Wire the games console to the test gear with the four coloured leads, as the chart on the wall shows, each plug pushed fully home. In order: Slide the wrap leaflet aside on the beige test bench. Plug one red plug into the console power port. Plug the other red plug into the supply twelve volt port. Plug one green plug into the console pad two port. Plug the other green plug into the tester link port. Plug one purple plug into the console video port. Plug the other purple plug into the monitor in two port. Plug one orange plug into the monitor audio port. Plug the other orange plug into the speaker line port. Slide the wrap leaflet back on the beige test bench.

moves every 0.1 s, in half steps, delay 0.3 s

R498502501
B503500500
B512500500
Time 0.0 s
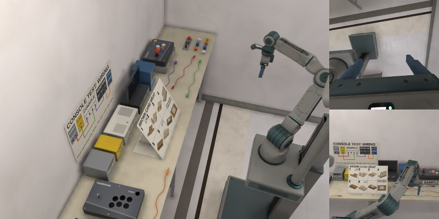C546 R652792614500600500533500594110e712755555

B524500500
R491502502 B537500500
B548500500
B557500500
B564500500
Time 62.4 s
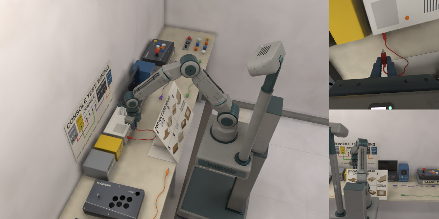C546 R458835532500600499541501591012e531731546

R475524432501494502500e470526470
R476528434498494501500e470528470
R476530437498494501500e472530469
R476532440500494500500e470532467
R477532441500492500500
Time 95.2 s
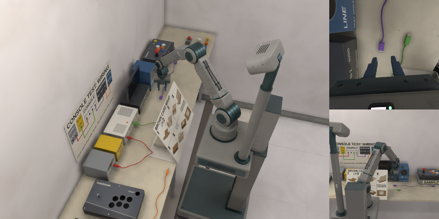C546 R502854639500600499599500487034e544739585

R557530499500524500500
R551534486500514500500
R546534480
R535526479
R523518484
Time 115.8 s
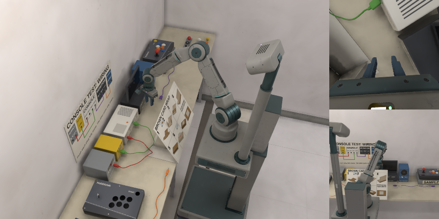C546 R480846600501600499423501564036e549735585

R533520574500468500500
R532522572502470499500
R530526571502470499500
R533528571501472502500
R532536570501482502500
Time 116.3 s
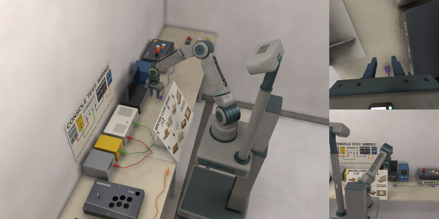C546 R487850617501600499410501543036e555740594

R532546567
R525550555500498500500
R520546543
R515534527
R510522515
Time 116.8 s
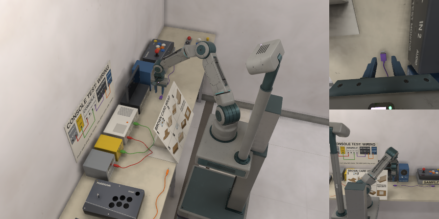C546 R495860637501600500404501527036e560750606

hold
hold
R500500497
hold
hold
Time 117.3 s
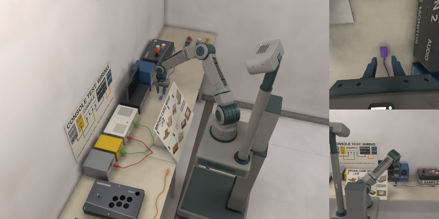C546 R497865641501600500404501527036e561754609

hold
hold
R503498495
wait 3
R502502496
R502506496
R502510496
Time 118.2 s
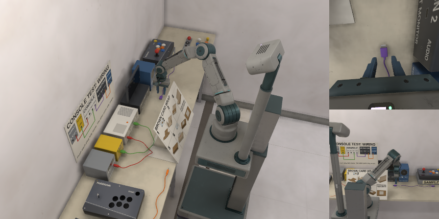C546 R498865641501600500404501527036e561753609

R500516497
R500522497
R502526496500500500497
R502528496
R500528497
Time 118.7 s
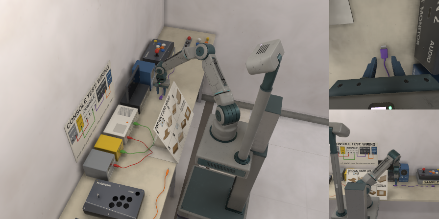C546 R498867640501600500404501527036e560754609

R500524497
R500518497
R500512497
R500508497
hold
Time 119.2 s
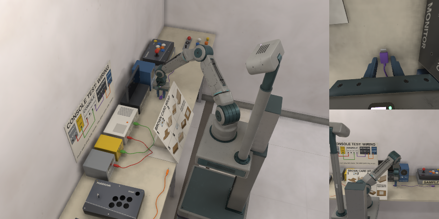C546 R498874640501600500404501527033e558758611

hold
hold
R502500496500500500493
hold
hold
hold
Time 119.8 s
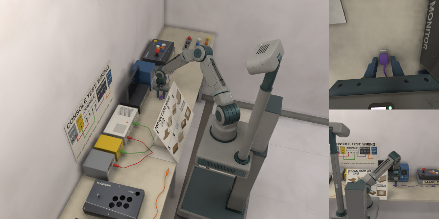C546 R497875640501600500404501527026e558759611

R502502499503500500495
hold
R500500497500500500479
hold
hold
hold
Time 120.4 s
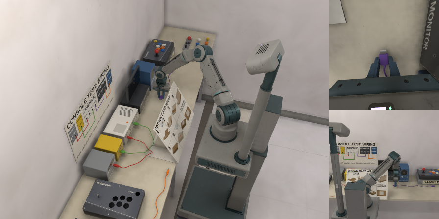C546 R497875640501600501404500527021e557758611

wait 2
R502496496500502500500
R499488493500504500500
R495476488500506500500
R492464484500508500500
R486456477500510500500e503478487
R484454472500514500500e500476484
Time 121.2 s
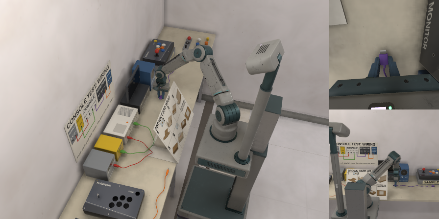C546 R497874640501600500404501529020e558757610

R480462467500522500500e493476480
R479472463500528500500e486480477
R478480458500532500500e481482477
R476482455500534500500e480482475
R476484452500534500500e477484475
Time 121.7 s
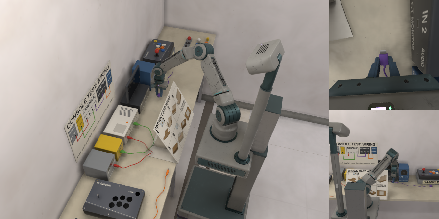C546 R493863634501600500409501542020e556750604

R475486451502534499500e478486474
R475486448500534500500e477486472
R474488446500534500500e476486471
R475490448500534500500e477488472
R476494447500534500500
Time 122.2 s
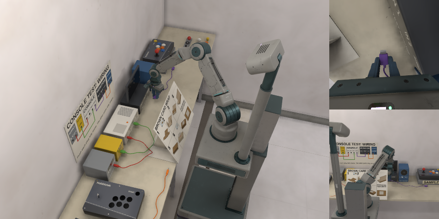C546 R487859622501600500425501567020e550745597

R478494448500534500500
R479496450500534500500
R479498453500534500500
R480500454500534500500
R482502453500532500500
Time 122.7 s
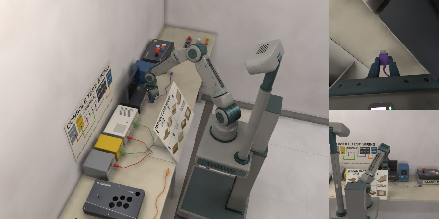C546 R480857610501600499449501586020e544741588

R483504452500532500500
R484506453500534500500
R484506453500534500500
R483508454500534500500
R483510454500534500500
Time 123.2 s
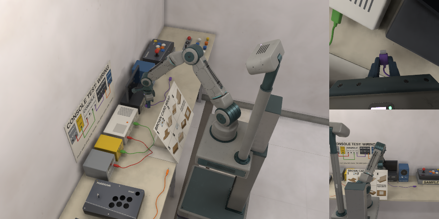C546 R475857598500600499476501597020e538740581

R484514456500534500500
R485514457500534500500
R484516462500534500500
R485518466500532500500
R485520473500524500500
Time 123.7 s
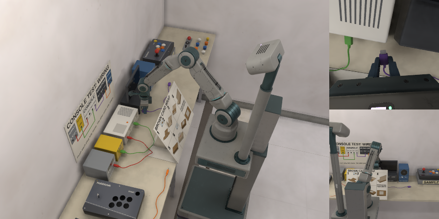C546 R471859589500600499503501600020e533740575

R489520481503514500500
R493518488501506502500
R494514492
R497508497
hold
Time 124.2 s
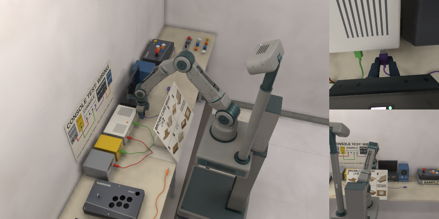C546 R467864581500600500527500596020e527743569

hold
hold
hold
R499502498
R497502500
hold
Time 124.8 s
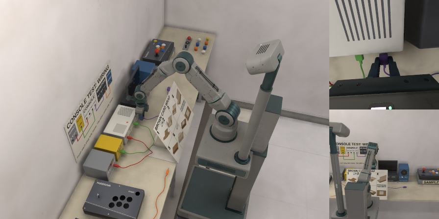C546 R466865581500600499527501596020e526743569

R500500500
R500500500
hold
R499502498
hold
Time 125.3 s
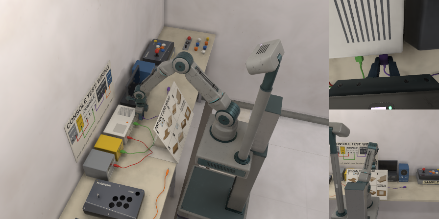C546 R466865581500600499527501596020e526744569

R497500497502500499500
R496500498
hold
R497500500
hold
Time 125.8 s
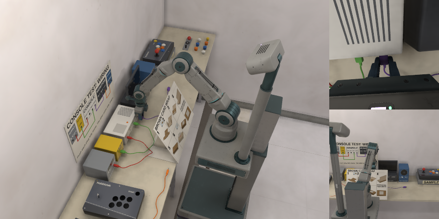C546 R465866581500600500527500596020e525744569

R499500498
R499500498
R497500500
R496500498
hold
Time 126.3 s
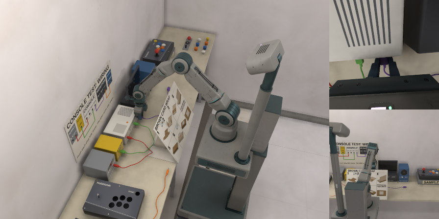C546 R464866582501600500527500596020e525745569

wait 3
R496500498
hold
R494500499
R493500498
R492500499
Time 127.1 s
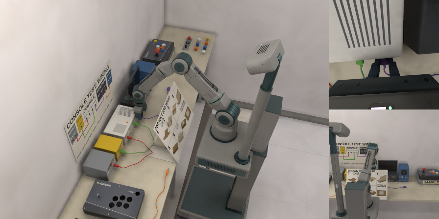C546 R464865582501600500527500596020e525745569

hold
R492502499
R490502501
hold
R490502501
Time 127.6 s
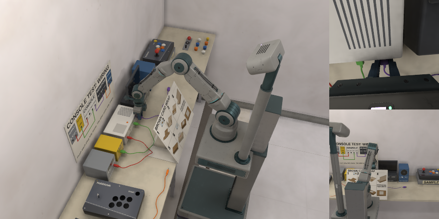C546 R463865582501600499527500596020e525746569

R487502500
hold
hold
R488500502500500503500
hold
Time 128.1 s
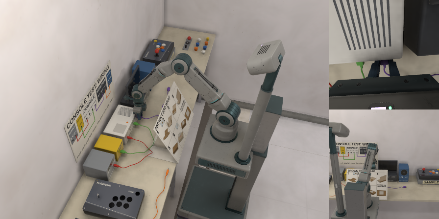C546 R463865582502600500528500596020e524746570

R487500503
R488500502
R488500502
hold
R486502502
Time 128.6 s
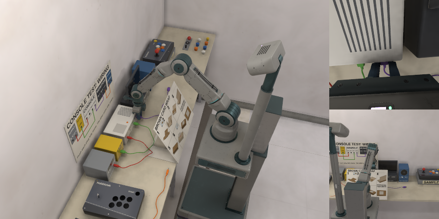C546 R462865582502600499528501596020e524747570

hold
hold
R490502501
R493502501
R497500500
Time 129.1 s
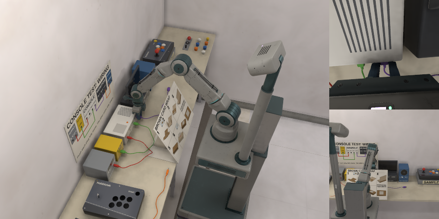C546 R462865582502600499528500596020e524747570

R499500498
R500500497
R502500496
hold
R505500496
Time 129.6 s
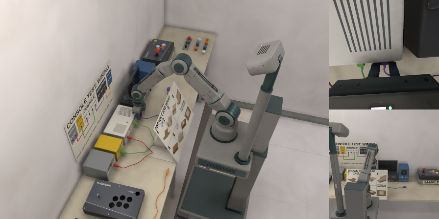C546 R462865582501600499528501596020e524746570

hold
hold
R503500497
R503500497500500500516
hold
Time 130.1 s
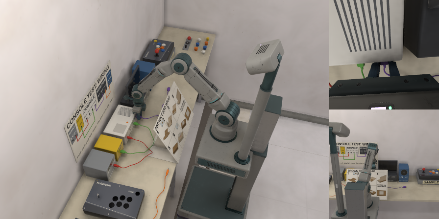C546 R462866582500600499528501596020e525746569

hold
R500502497
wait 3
R502490499
R503478497
R502460496
R503448497500502500500
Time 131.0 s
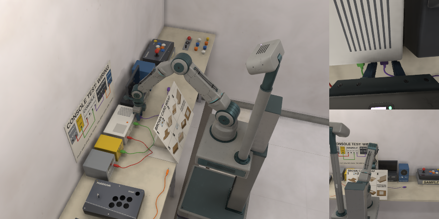C546 R462866582500600499527501596036e525745569

R505446503500510500500
R516454513500518500500
R533468530500526500500
R547476550500530500500
R554484562500534500500e537482526
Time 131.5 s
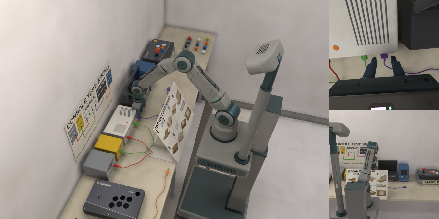C546 R463855582500600499530501595036e529740568

R552490566500536500500
R547496562500536500500
R539500559500534500500
R535502557502534499500
R532504557502534499500
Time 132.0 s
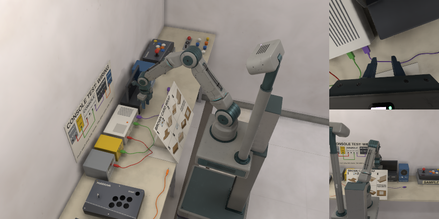C546 R473849595500600499554501584036e537735571

R532504557500534500500
R531504560500534500500
R530506558500534500500
R530506558500534500500
R529506559500534500500
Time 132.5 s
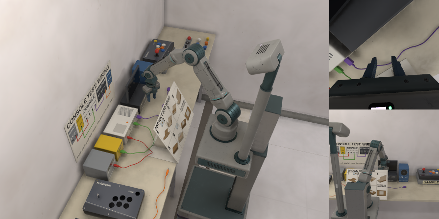C546 R482850611500600499577501564036e541734575

R531506562500536500500
R531510560500536500500
R533510561502534499500
R533510561503534500500
R537510563501534502500
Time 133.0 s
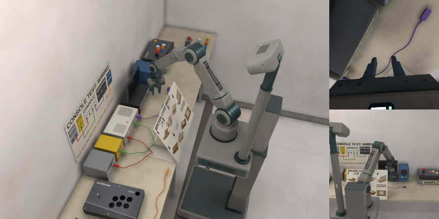C546 R489851626500600499593501538036e542737581

R540516563501532502500
R544524565500528500500
R545534567500526500500
R549540566500524500500
R546540558500522500500
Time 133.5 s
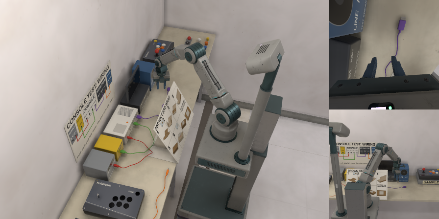C546 R498854643499600500600501508036e543741588

R537534545502518499500
R524524529503512500500
R516516516501506502500
R508508506
hold
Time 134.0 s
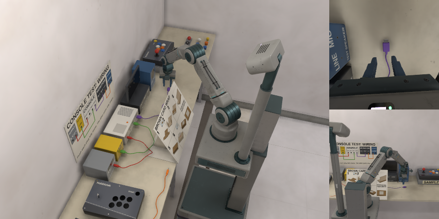C546 R509863659500600499599500488036e545750598

R500500497
hold
hold
R500502497
R500506497
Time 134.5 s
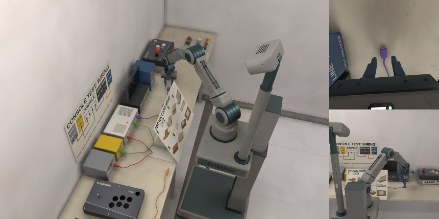C546 R511865661499600499599501485036e545752599

R500510497
R500516497
R502522496
R501526494500500500497e500520516
R501528494e500520516
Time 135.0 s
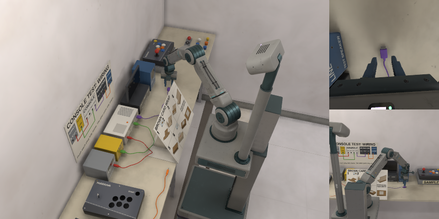C546 R511866661499600500599501485036e545752600

R499528496e499520514
R502524496
R500518497
R500512497
R500508497
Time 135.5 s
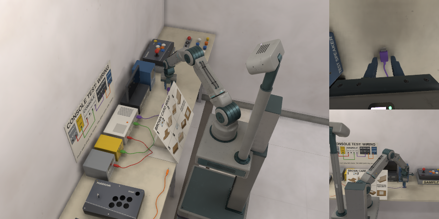C546 R511873661499600499599501485033e544756602

hold
hold
hold
R502500499500500500493
hold
hold
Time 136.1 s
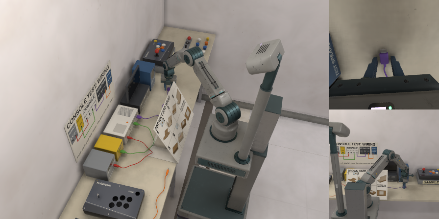C546 R511875661499600500599501485033e544757603

R502502496
R502502496502500499495
hold
R500500497500500500497
hold
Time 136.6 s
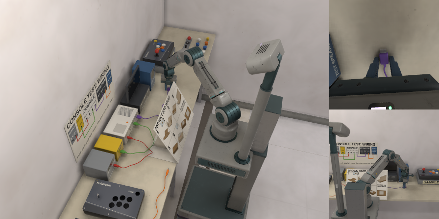C546 R511875661499600499599501485021e544758603

R502500499500500500490
R500500497500500500490
R500500497500500500490
hold
hold
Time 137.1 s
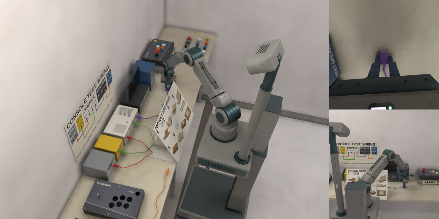C546 R511875661500600500599500485020e544758603

R502494496501498502500
R499486493501496502500
R494472490500492500500
R489462483500490500500
R482454478500486500500
R478454471500482500500
R475464466500474500500
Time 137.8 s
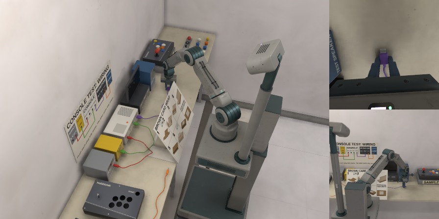C546 R510873660499600500599501488020e544756602

R473476465500468500500
R475482464500464500500
R472484461500464500500
R470486457500464500500
R469488456500464500500
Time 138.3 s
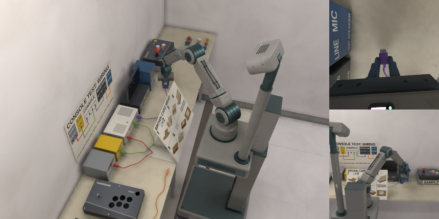C546 R504863653499600500599501510020e544748595

R470490457500464500500
R471492459500466500500
R471494459500464500500
R471496459500464500500
R474496462500464500500
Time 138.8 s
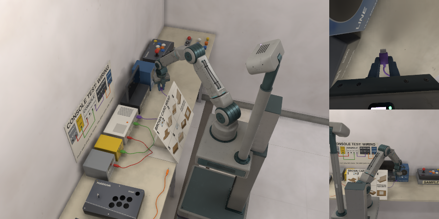C546 R496859643499600499591501541020e543745591

R476498465500466500500
R479500465500464500500
R479504465500464500500
R480504467500464500500
R483506467500464500500
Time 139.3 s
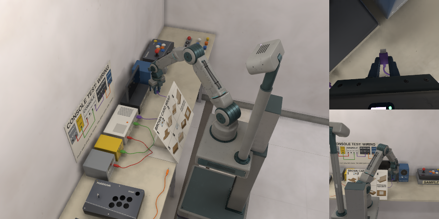C546 R489858634500600499576501565020e542744589

R484508469500464500500
R483510470500464500500
R481512474500466500500
R481516477501466502500
R482520481501474502500
